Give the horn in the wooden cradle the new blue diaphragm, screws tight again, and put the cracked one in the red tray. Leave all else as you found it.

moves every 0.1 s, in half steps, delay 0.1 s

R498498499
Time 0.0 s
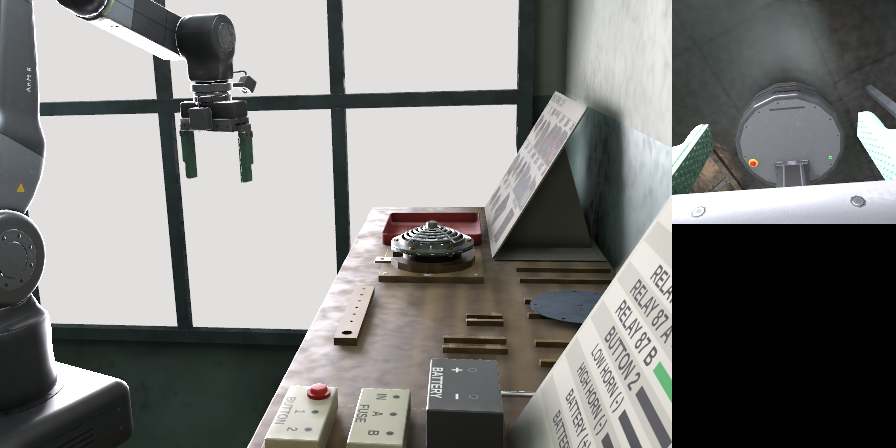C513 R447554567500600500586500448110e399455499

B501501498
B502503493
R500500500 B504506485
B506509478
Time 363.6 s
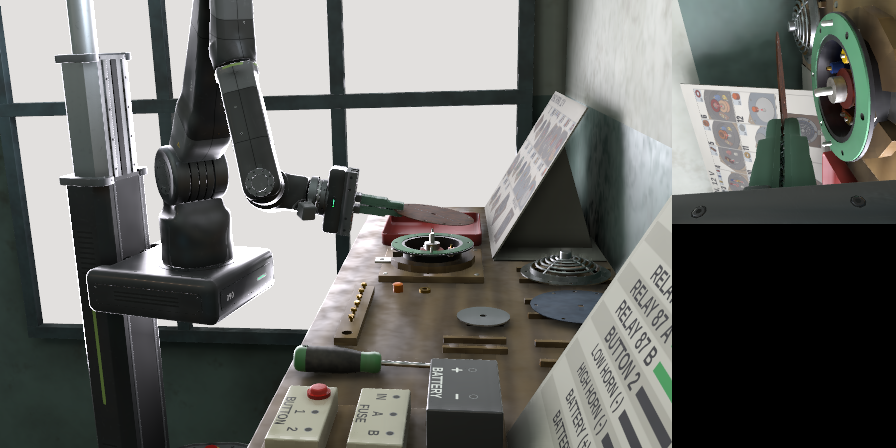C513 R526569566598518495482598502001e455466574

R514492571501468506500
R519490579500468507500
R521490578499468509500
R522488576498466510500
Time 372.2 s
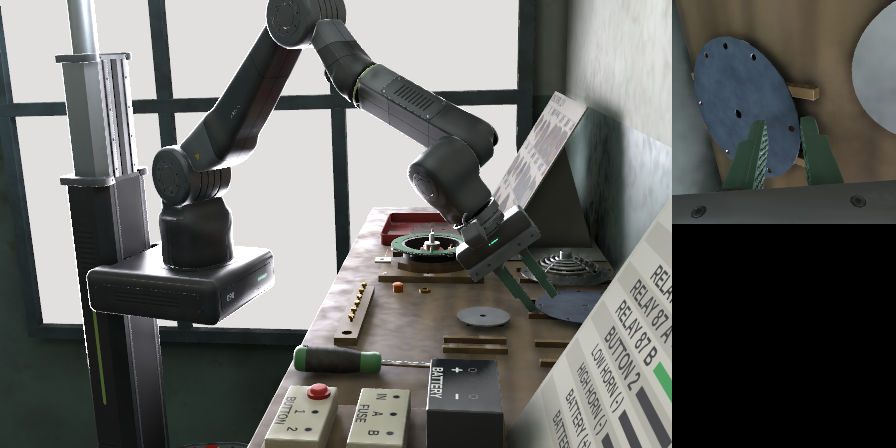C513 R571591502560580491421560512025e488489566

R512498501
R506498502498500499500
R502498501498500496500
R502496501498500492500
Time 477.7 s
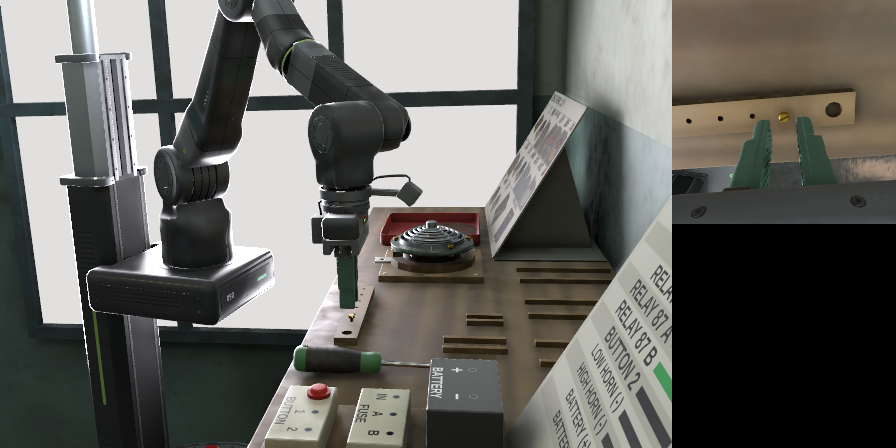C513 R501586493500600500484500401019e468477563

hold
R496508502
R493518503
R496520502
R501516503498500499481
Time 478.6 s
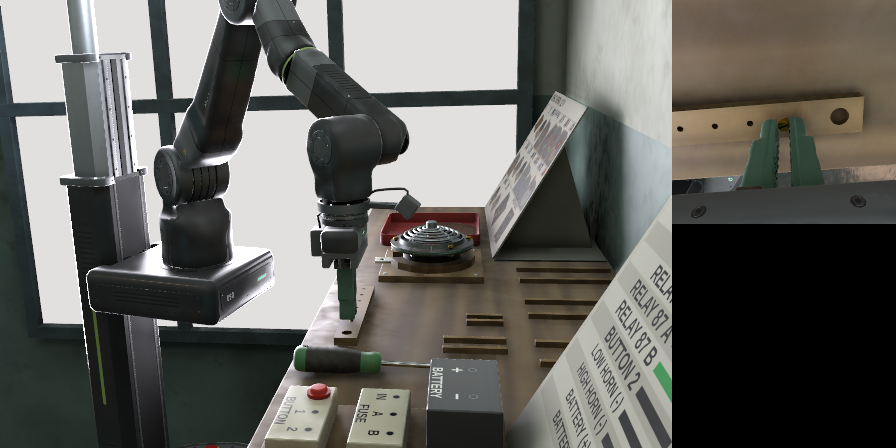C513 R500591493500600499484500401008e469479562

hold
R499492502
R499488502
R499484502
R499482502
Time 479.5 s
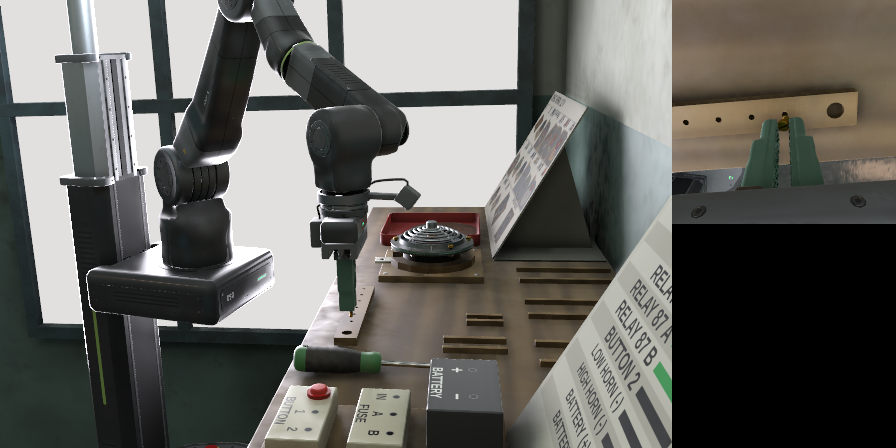C513 R500588493500600499484499401008e468477563

R503476509500496500500
R518468541500478500500
R535464576500460500500
R548462599500448500500
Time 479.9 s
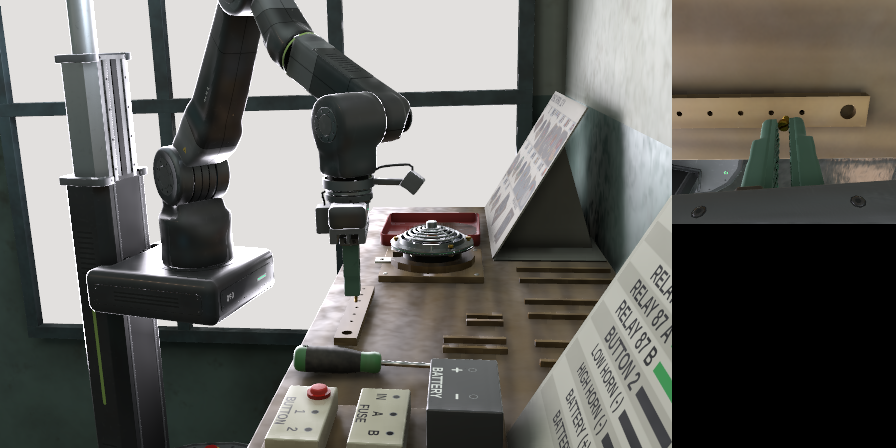C513 R504582501500600499500499400008e467473570

R553464610500440500500
R557464615502440501500
R557466615502440501500
R557480615500438500500
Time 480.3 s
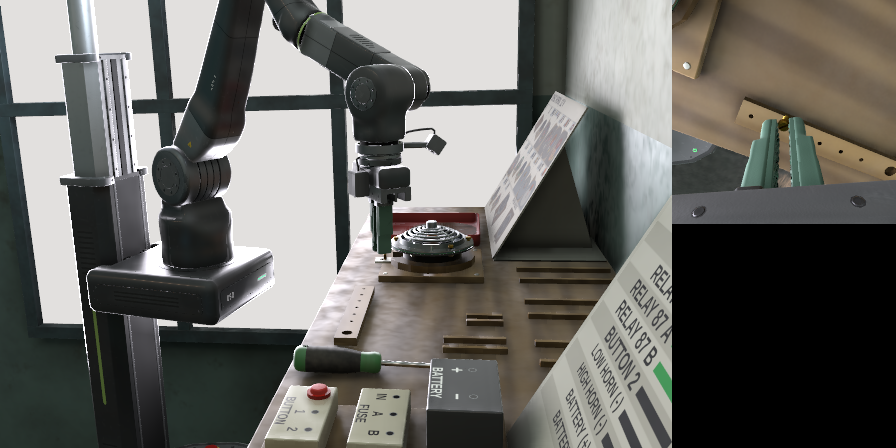C513 R517574526500600499545500411008e467465586

R555492611501438498500
R544504594501448498500
R533512572500462500500
R519514540502480501500
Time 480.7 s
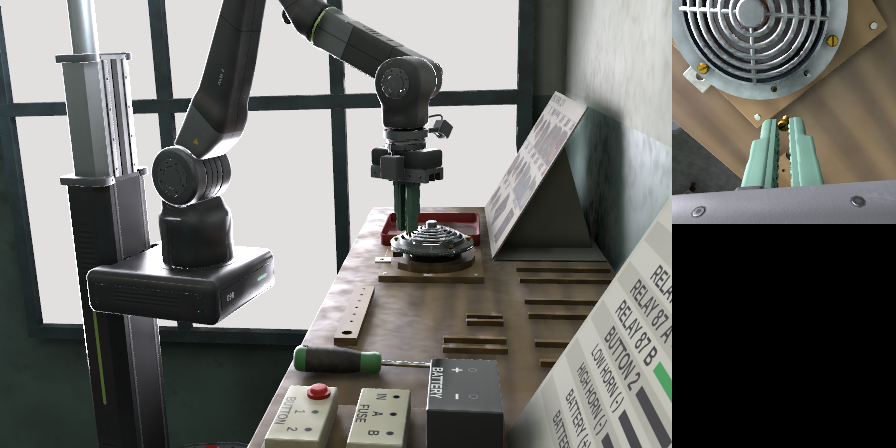C513 R527575546500600499576499435008e469463596

R504512512
R497506501501500498500
hold
hold
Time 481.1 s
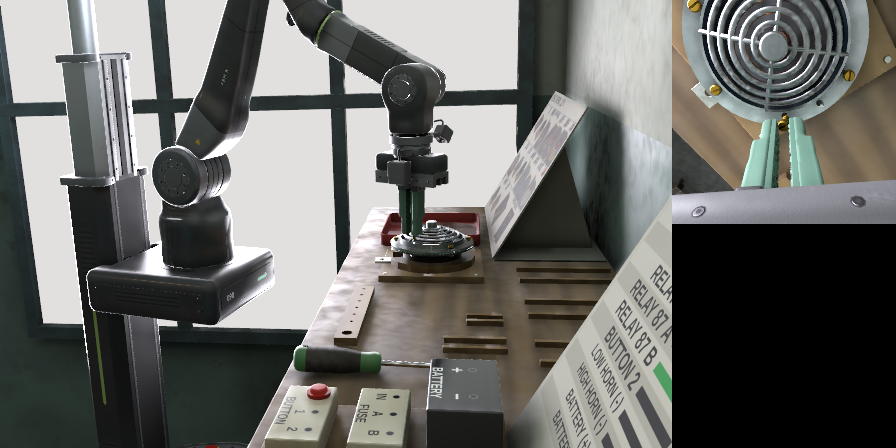C513 R528577548500600500578500437008e470464596

hold
hold
hold
R498500499
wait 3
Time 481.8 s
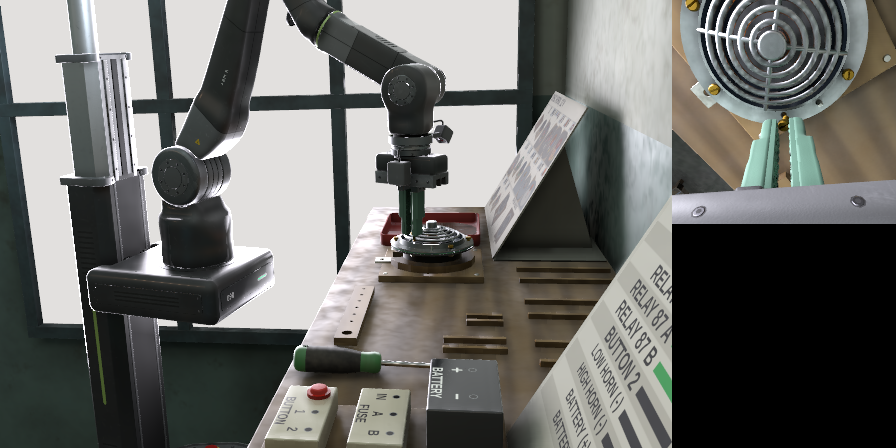C513 R528577548500600500578500437008e470464596

R493502500
R491506499
R493508500
R496508499
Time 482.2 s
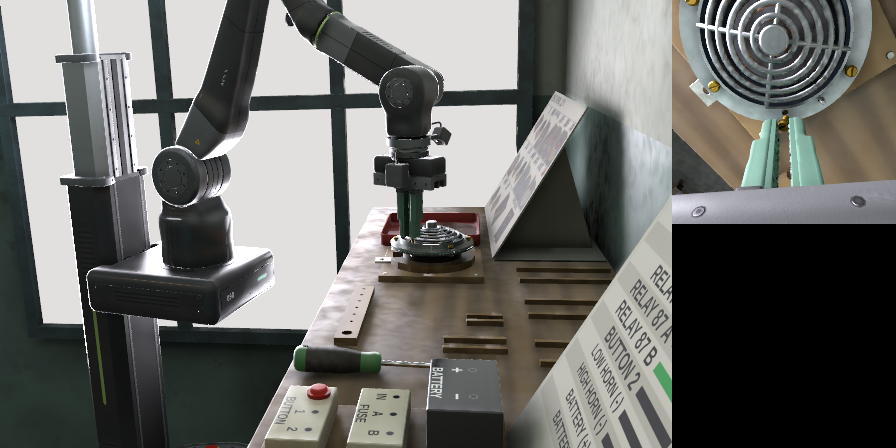C513 R527578547500600500578500437008e470464595

hold
R499504502
R499504502
hold
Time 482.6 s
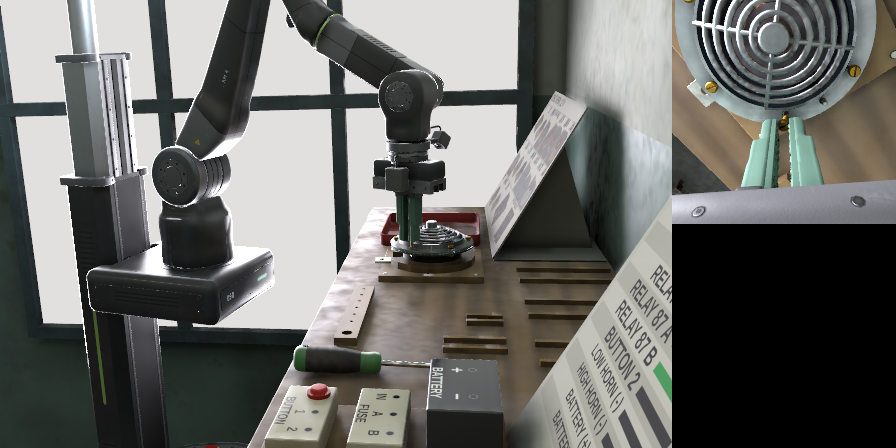C513 R527579547500600500578500437008e471464595

R497502501
hold
R499502502
hold
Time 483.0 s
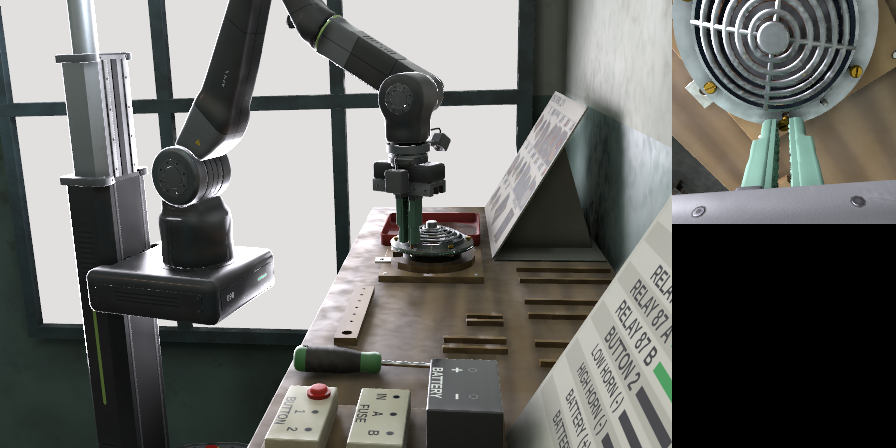C513 R526580547500600500578500437008e471464595

hold
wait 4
R499492502
R499486502
R498480503
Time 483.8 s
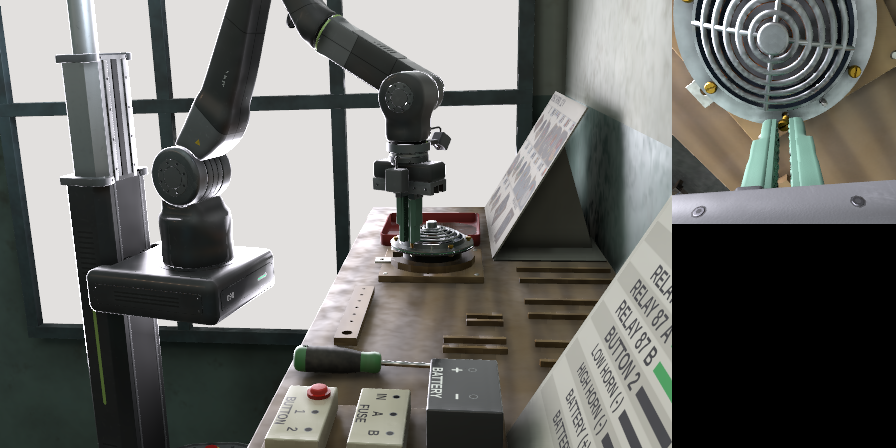C513 R527579547500600500578500437008e471464595

R499478504
R501484503
hold
hold
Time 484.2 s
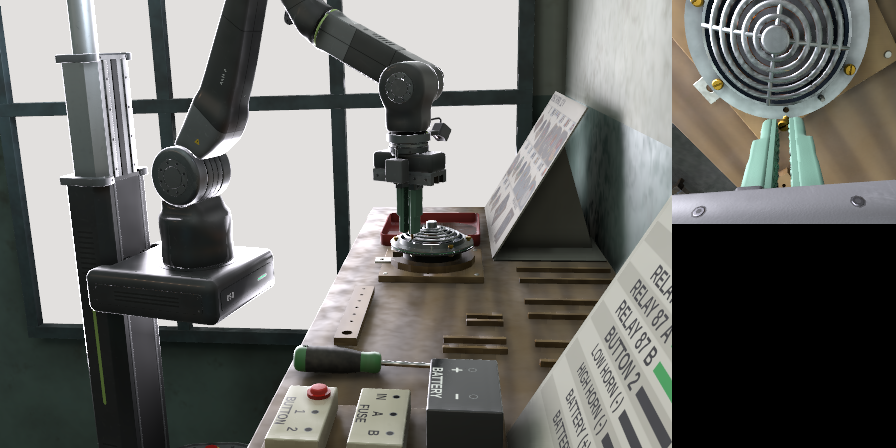C513 R527576547500600500578500437008e469463596

hold
R498508499506500495500
R498514499512500489500
R497514498508500491500
R498510499
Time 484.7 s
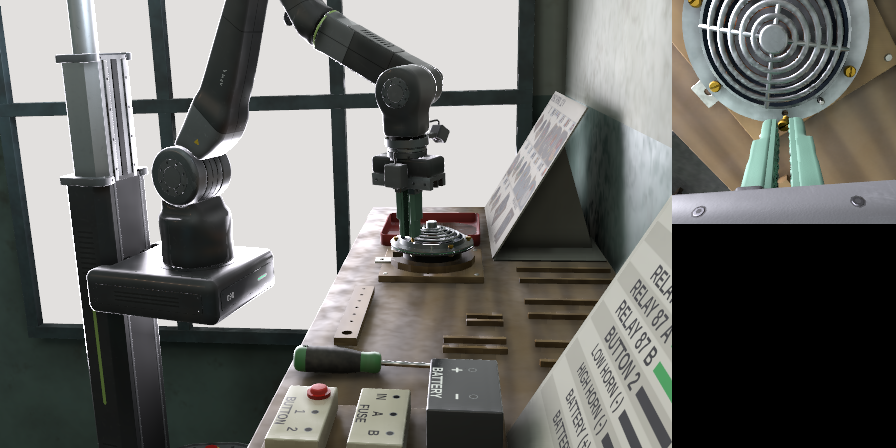C513 R527578547505600506578500437008e469464594

R499506502501500498500
hold
R496502502
hold
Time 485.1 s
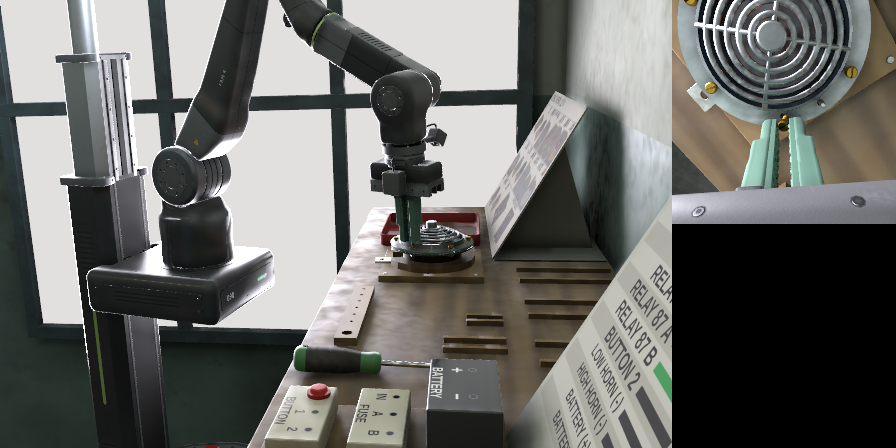C513 R527579547506600506578499437008e470464593

R499502502
R499502502
R497502501
R497502501
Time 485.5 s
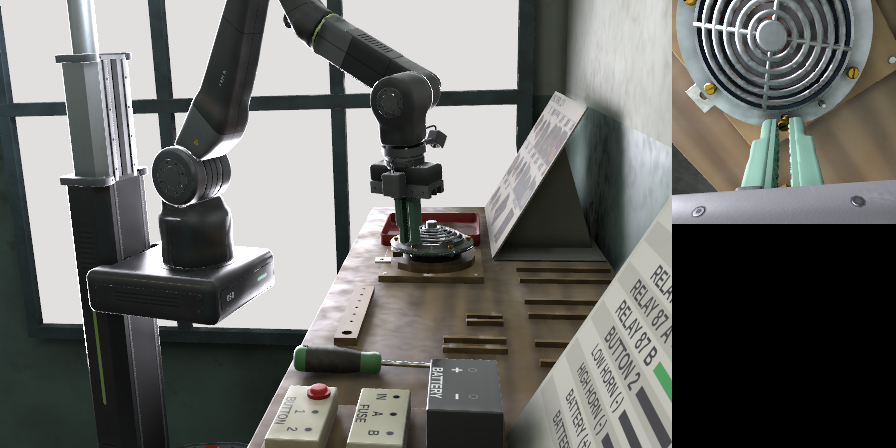C513 R527580547506600506578499437008e470464593

hold
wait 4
R499494502
R499486502
R499478504
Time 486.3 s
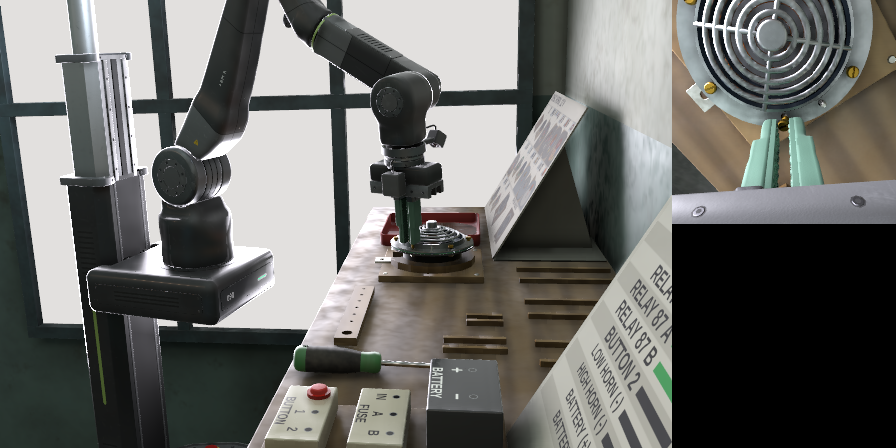C513 R527579547506600506578500437007e470464593

R501476506
R499484504
hold
R499498502
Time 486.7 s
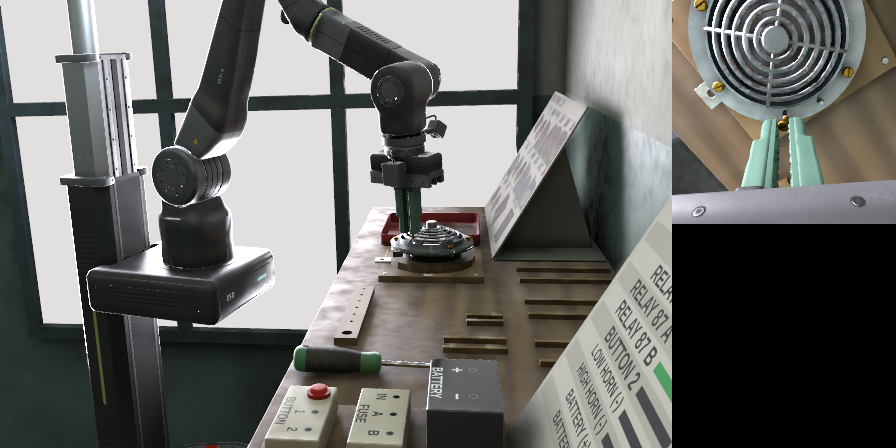C513 R527576547506600506578499437007e468463594

hold
R499500502
R497508501
R496514499
R496512499
R497508501
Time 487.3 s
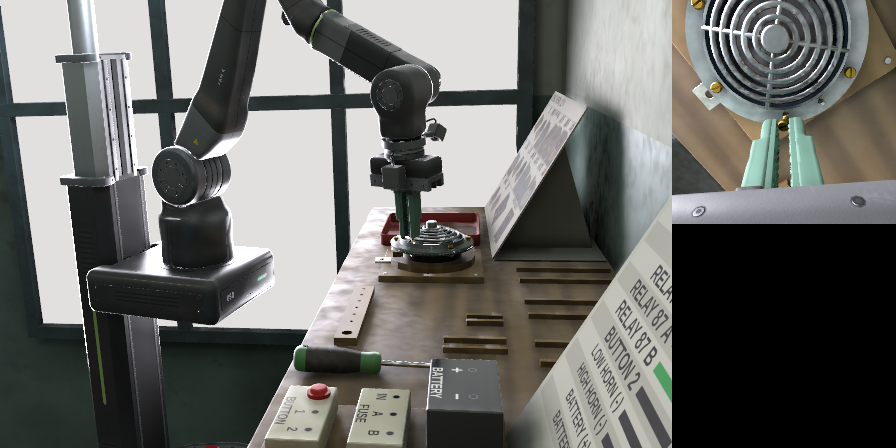C513 R527578547506600506578500437007e469464594

R499506502
R499504502
R499504502
hold
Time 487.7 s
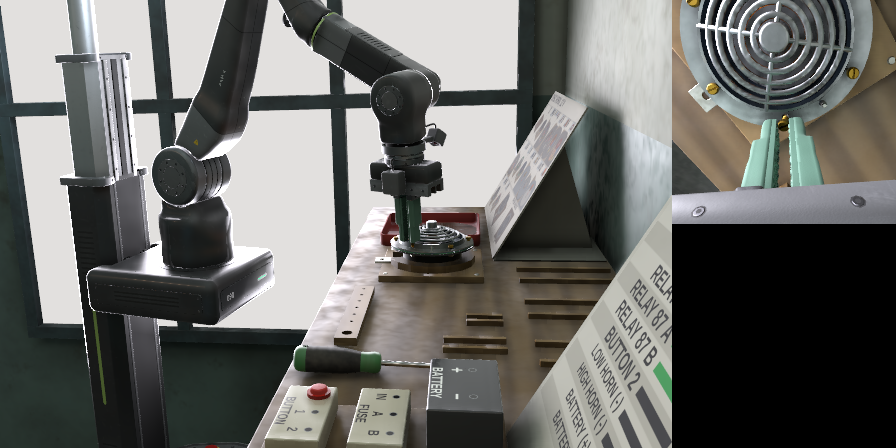C513 R527579547506600506578499437007e470464593

R497502501
hold
R499502502
hold
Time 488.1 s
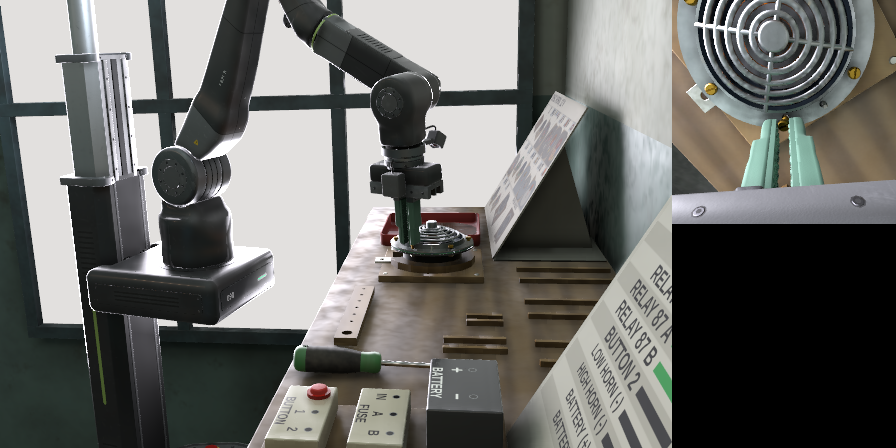C513 R527580547506600506578499437007e470464593

R496500502
hold
hold
hold
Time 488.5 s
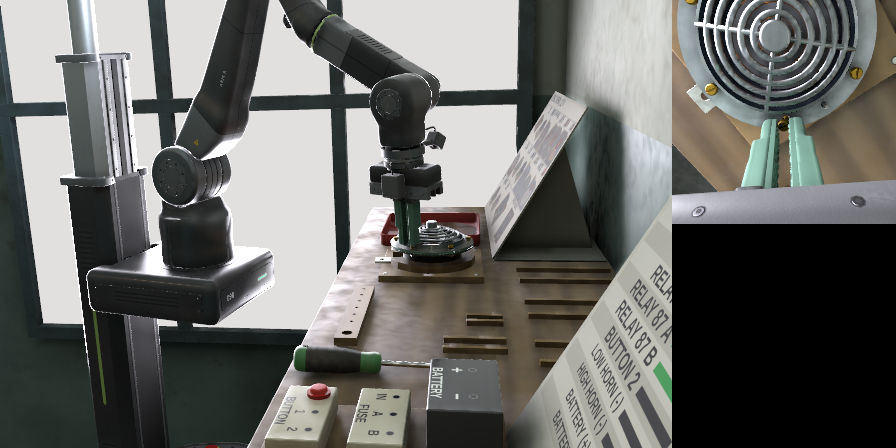C513 R526580547506600506578499437007e470464593

hold
R499500502
R499502502
R499502502
R499502502
R499502502
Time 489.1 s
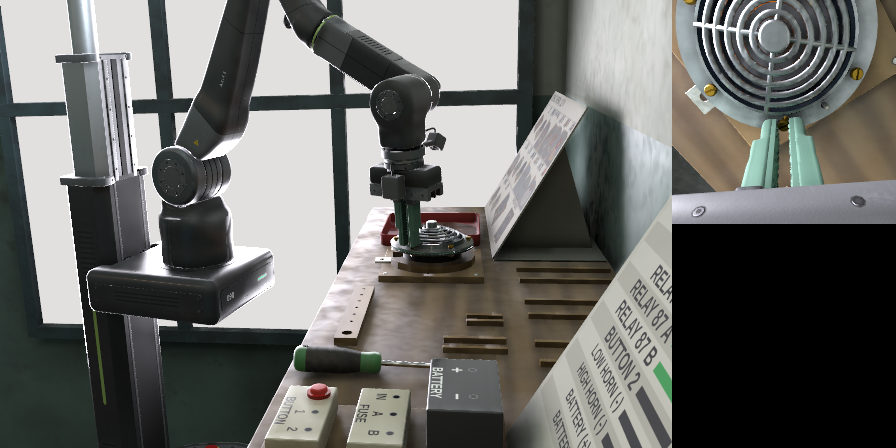C513 R527581547506600506578499437007e471465593

R498502499
hold
R499498502
hold
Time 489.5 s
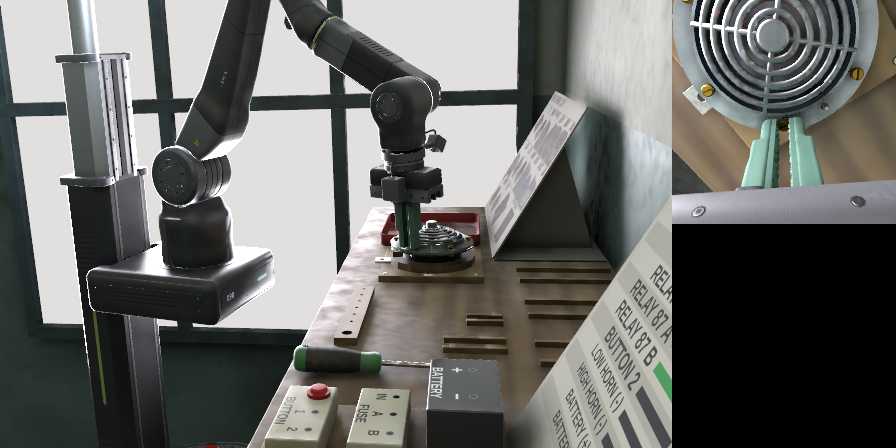C513 R527582547506600507578500437007e471465593

hold
hold
R499500502
R497502501500500500514
R497502501500500500511
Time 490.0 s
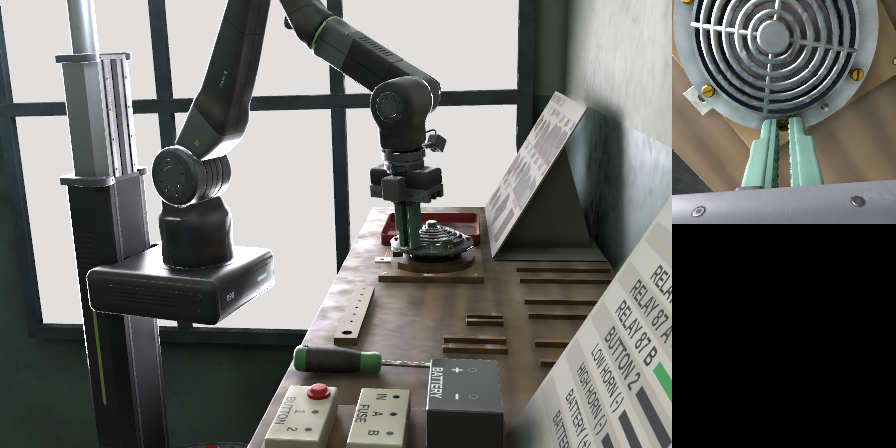C513 R527582547506600506578500437007e471465592

hold
hold
hold
R499498502
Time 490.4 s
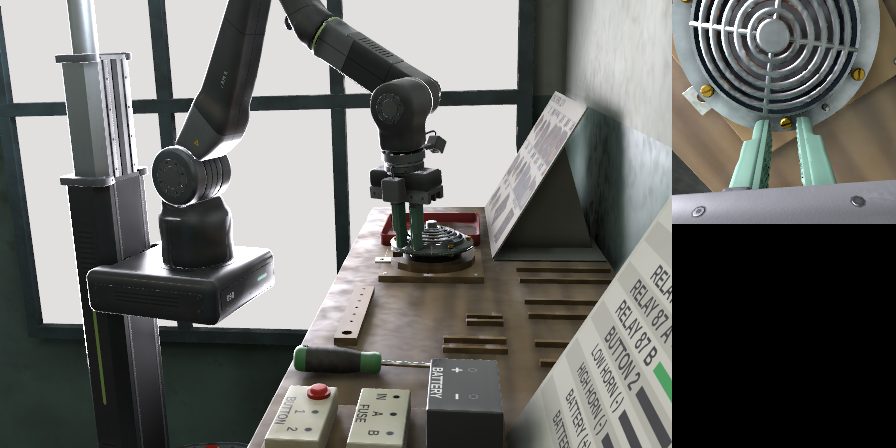C513 R527582547506600506578500437018e471465592

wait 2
R499474502
R498452499502504501529
R489456488510528500500
R483472471521554498500
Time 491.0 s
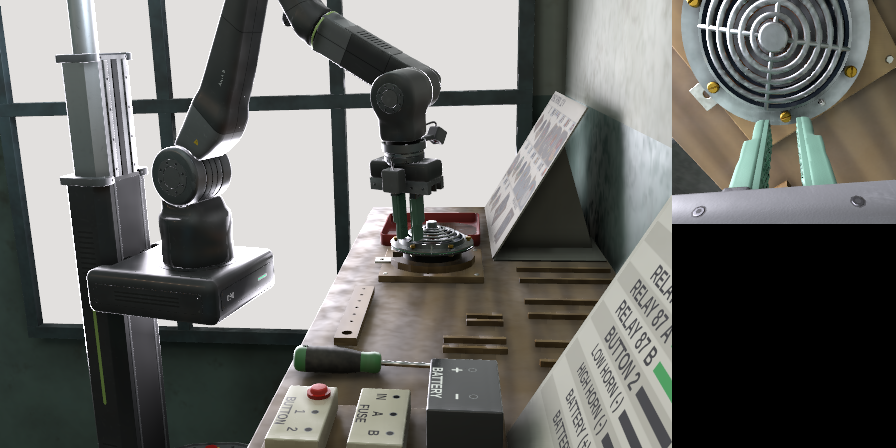C513 R526576547506600508575501434018e468463593

R474480450528568498500
R466482433530572499500
R460486424532572500500
R458488420534574500500
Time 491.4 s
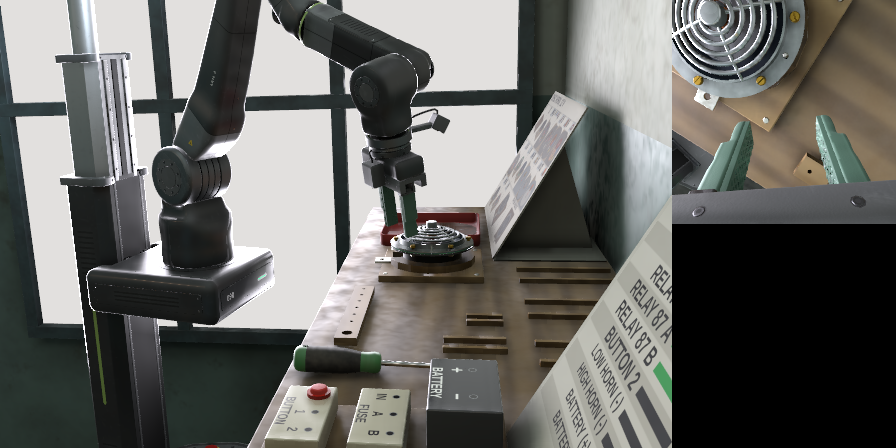C513 R521571534515596523532517407047e464466582

R458488420536574501500
R460488421536572501500
R462492428536570501500
R463494433539568500500
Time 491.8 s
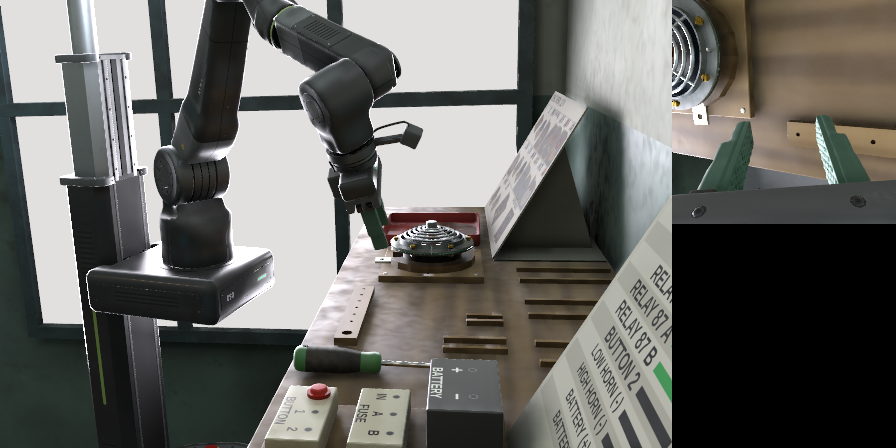C513 R512569516532588536479543412047e459471567

R465496432542568500500
R462498425544568499500
R461500419546566497500
R460500414546566497500
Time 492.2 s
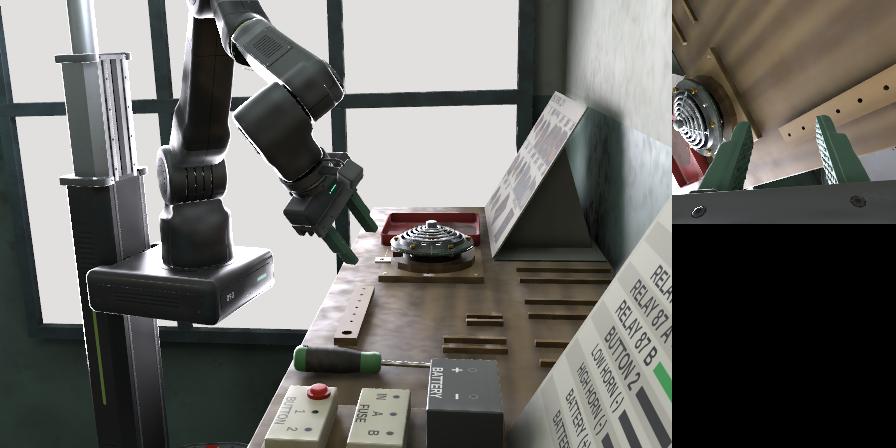C513 R504569499553575541442567453047e452479552

R459502411548564497500
R458504410551562494500
R460506414553560490500
R462506418554558489500
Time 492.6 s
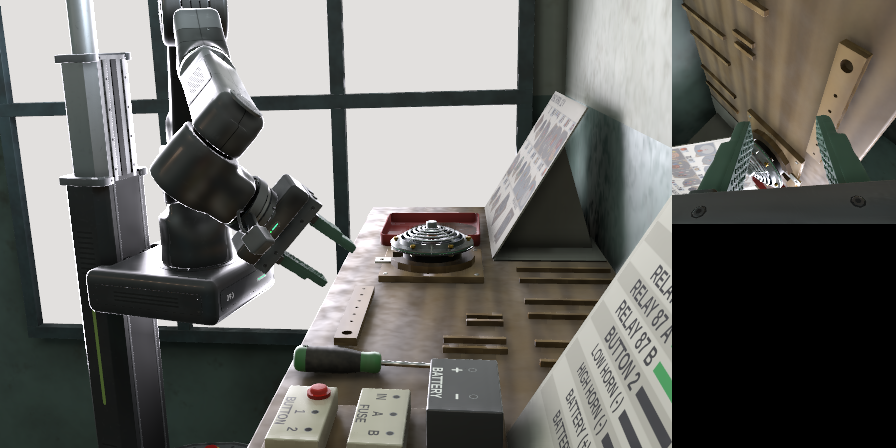C513 R495570478574558535435575512047e442490537

R469506425555558487500
R477506435556556483500
R486510456557554481500
R495518475558552477500
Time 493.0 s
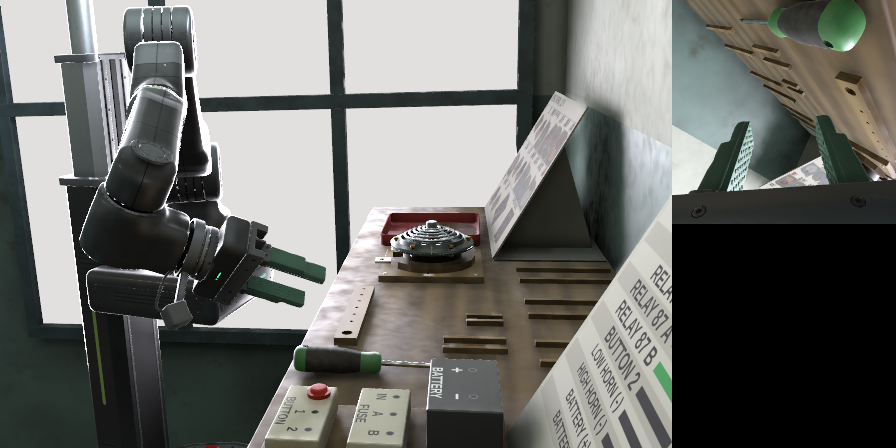C513 R489572462591536520460563567047e433499530

R505528486557548474500
R510538490554542472500
R512542494544534475500
R512538496534524480500
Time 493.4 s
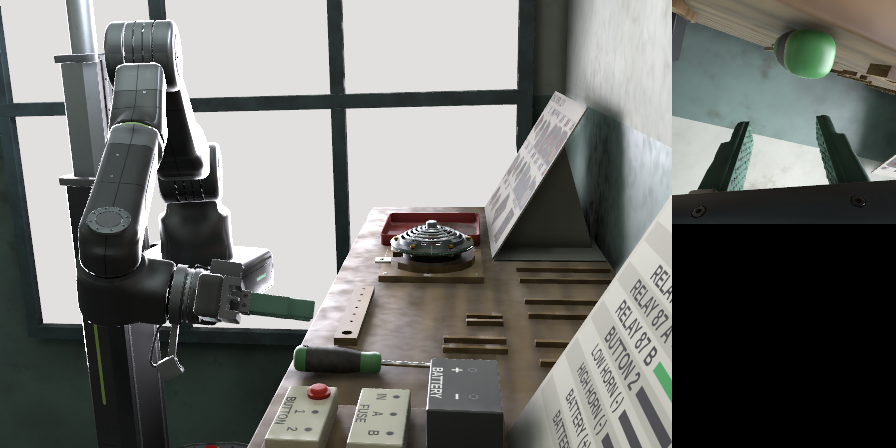C513 R490579458599513498498531595047e430504526

R507522500518514488500
hold
hold
hold
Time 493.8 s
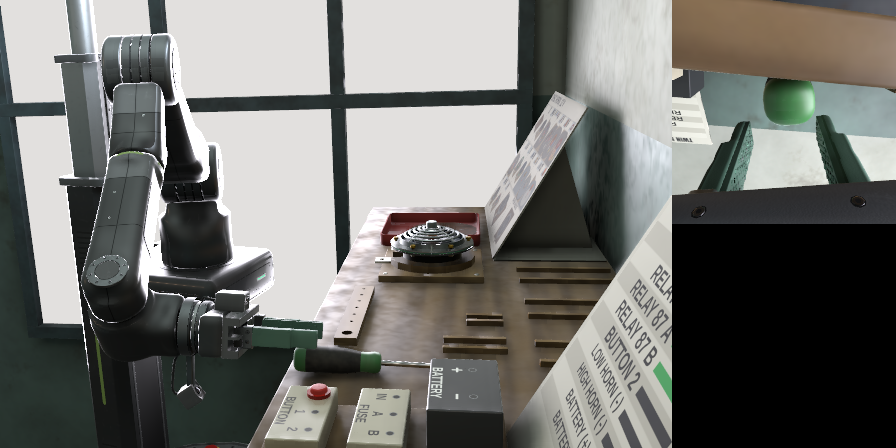C513 R491584458599507490509519598047e430506525

hold
hold
R502498504
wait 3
R519514501
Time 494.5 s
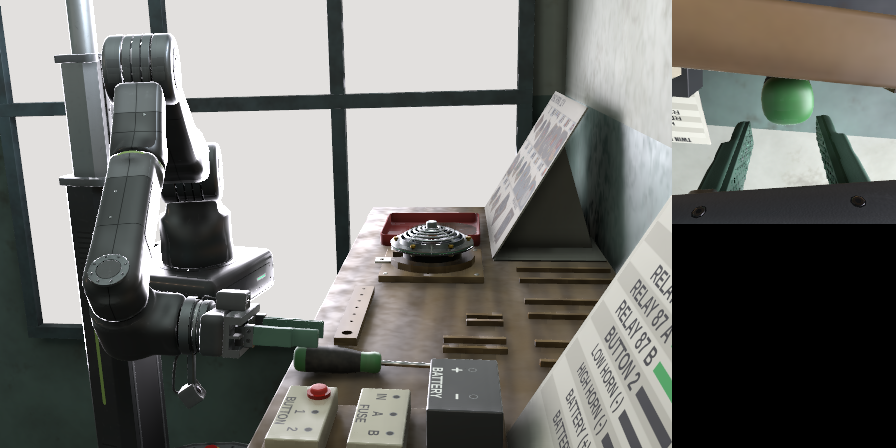C513 R491584458599507490509520598047e430506525

R534530500
R533534498
R518526498500500500460
R509514501500500500460
